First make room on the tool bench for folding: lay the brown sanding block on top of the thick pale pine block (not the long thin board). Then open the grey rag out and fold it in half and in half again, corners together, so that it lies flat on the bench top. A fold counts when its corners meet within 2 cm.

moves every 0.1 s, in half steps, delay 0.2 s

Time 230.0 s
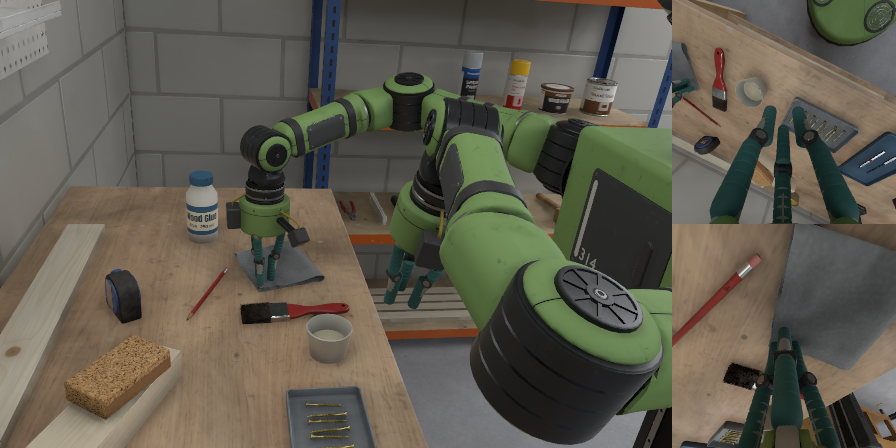C526 R476627469501600499527500596013e536556504 L527594405488597523584522451022e538552323

R481440540500490500500
R479446544500488500500
R482456538501490498500
R490474525
R497488510
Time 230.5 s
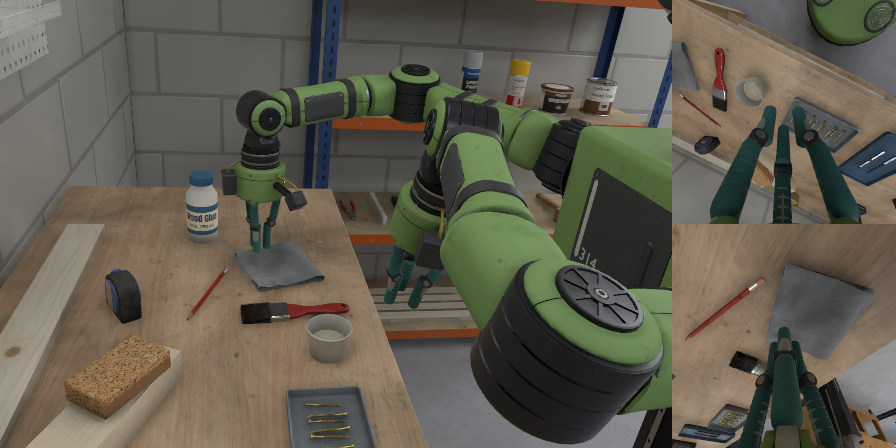C526 R473615477501600499521500598013e537553505 L527593405488597523584522451022e538552323

R499498502502498501500
hold
hold
R516486516500500500540 L500500500500500500540
R531470534500500500540 L500500500500500500540
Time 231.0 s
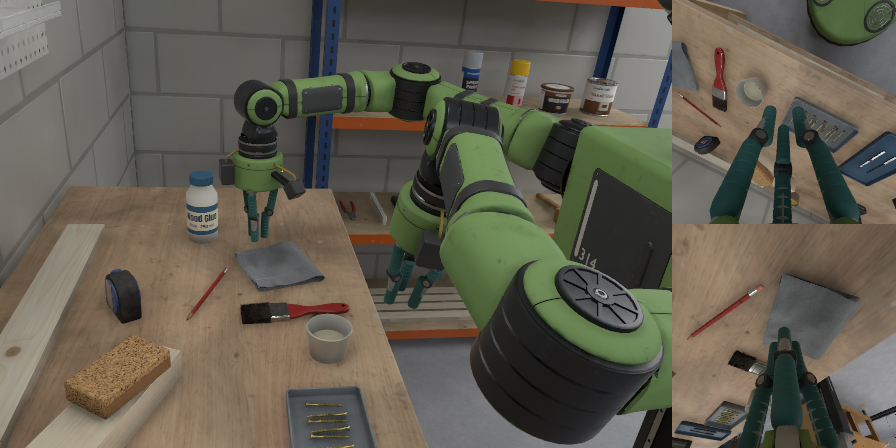C526 R473613478501600500519500598013e537553505 L527593405488597523584522451022e538552323

R550450557499500502540 L502500501500500500540
R562442568499500502540 L502500501500500500540
R571438578500500500540e576490556 L502500501500500500540
R576444581500500500534
R582454582
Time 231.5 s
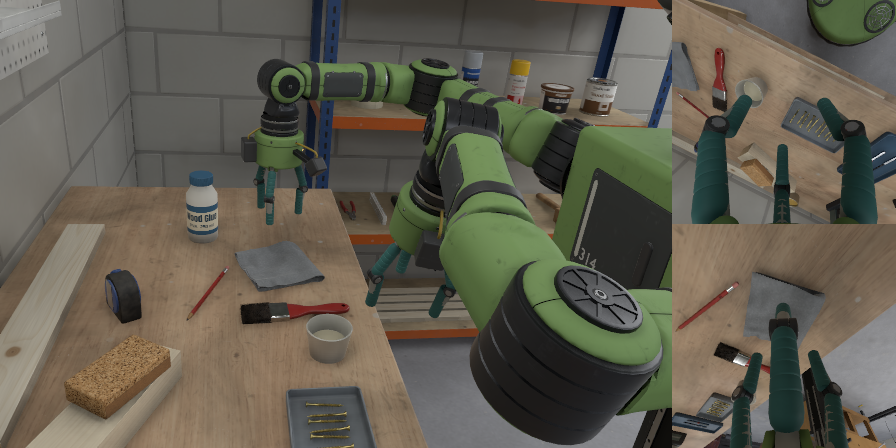C526 R483603490499600500519500598078e549551515 L527594405488597523584522451092e538552323

R585464584
R589472586
R589476586
R586478582
R577480575
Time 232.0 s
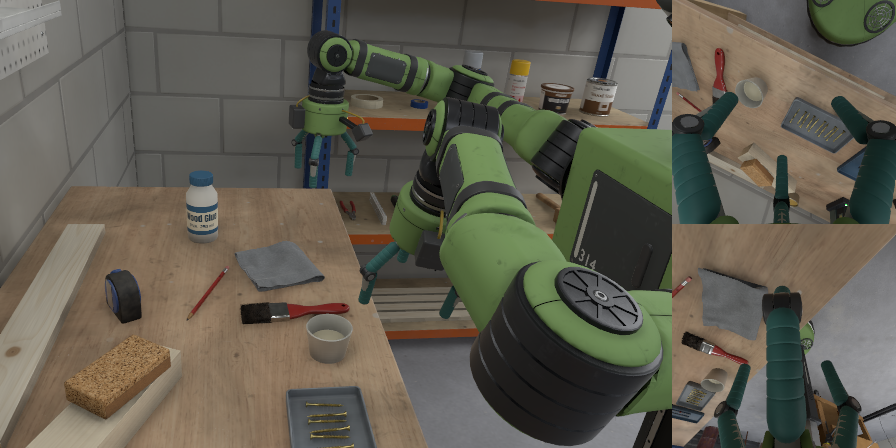C526 R502594509499600500519501598102e568557526 L527593405488597523584522451102e538552323

R564484560
R547488546
R528494528
L498500499
hold
